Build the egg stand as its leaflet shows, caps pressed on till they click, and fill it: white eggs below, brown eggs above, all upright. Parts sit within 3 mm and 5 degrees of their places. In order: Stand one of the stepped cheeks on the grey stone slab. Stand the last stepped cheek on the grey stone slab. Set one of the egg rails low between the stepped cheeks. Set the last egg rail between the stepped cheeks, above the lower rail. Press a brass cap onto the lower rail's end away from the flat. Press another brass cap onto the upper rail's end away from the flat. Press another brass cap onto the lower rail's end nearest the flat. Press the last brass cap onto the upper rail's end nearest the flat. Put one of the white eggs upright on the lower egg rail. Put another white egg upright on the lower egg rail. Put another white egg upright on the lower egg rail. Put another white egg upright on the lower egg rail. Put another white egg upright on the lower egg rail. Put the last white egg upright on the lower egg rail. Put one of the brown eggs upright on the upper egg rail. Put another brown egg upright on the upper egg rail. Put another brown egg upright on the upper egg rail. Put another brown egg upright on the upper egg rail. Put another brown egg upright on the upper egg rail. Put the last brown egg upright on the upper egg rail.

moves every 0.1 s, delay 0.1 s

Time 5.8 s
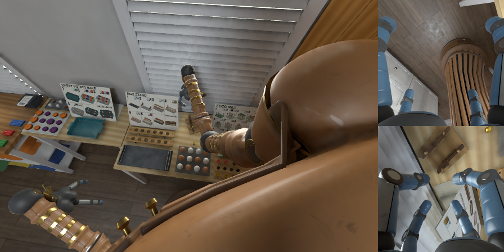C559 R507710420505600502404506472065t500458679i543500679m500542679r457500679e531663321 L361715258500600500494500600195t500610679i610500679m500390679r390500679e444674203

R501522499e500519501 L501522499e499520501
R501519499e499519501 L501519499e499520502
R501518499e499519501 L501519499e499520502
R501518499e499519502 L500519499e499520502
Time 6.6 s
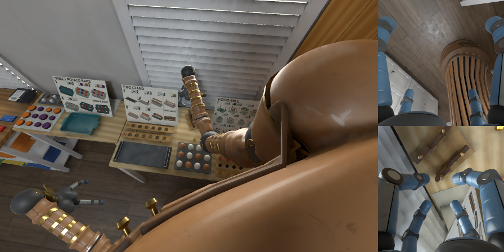C559 R507712420505600502404506472065t500458679i543500679m500542679r457500679e531663321 L361716258500600500494500600195t500610679i610500679m500390679r390500679e444674203

R501518499e499519502 L500518499e498520502
R500515499e499519502 L501515499e498520503
R500509499e499516503 L501510499e498517504
hold
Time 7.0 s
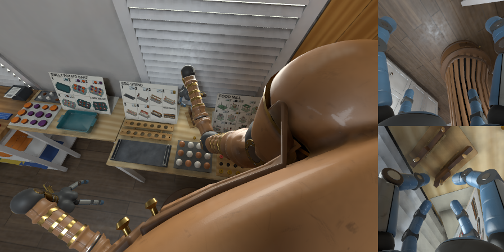C559 R507711420505600502404506472065t500458679i543500679m500542679r457500679e531663321 L361715258500600500494500600195t500610679i610500679m500390679r390500679e444674203

hold
hold
R501501499
hold
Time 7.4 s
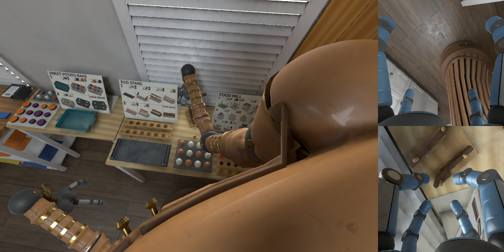C559 R507709420505600502404506472065t500458679i543500679m500542679r457500679e531663321 L361714258500600500494500600195t500610679i610500679m500390679r390500679e444674203

R500502500
R500509500
R500518500
R499526501500500501500
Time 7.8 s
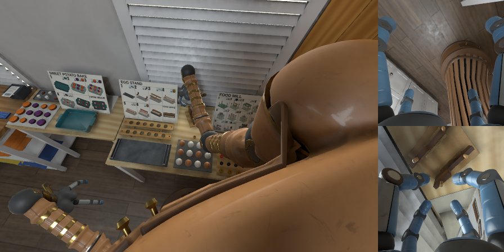C559 R507712420506600501404506472065t500458679i543500679m500542679r457500679e531663321 L361714258500600500494500600195t500610679i610500679m500390679r390500679e444674203

R499530500
R500527499
R501521498
R501516498
